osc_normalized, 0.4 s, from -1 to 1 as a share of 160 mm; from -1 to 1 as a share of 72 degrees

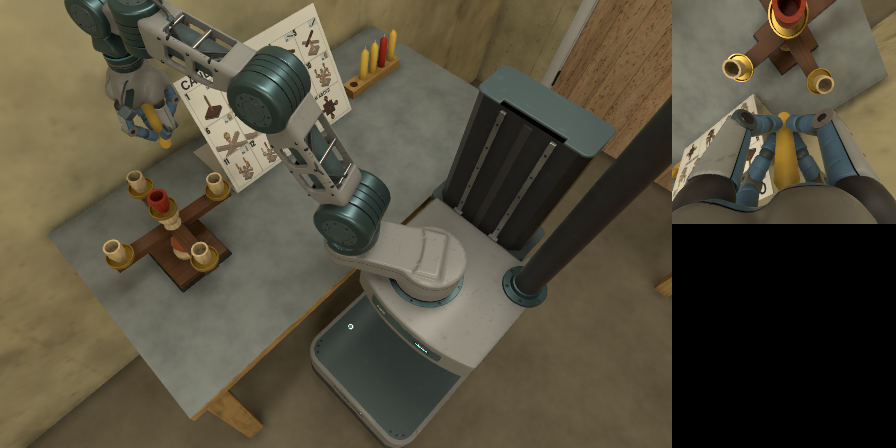R 291 -543 272, 0 1 -100, 15 -99 -1, 16, tips 0 -16 157, 17 0 157, 0 19 157, -18 0 157. Base. Camera 476 146 938, -37 -36 -86, -72 70 1

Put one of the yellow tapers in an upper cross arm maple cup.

[0.478, -0.033, -0.119, -0.002, 0.001, 0.103, 0.99, 0.000, 0.000, 0.000, 0.000, 0.000, 0.000, 0.000, 0.000, 0.000, 0.000, 0.000, 0.000, 0.000, 0.000, 0.000]
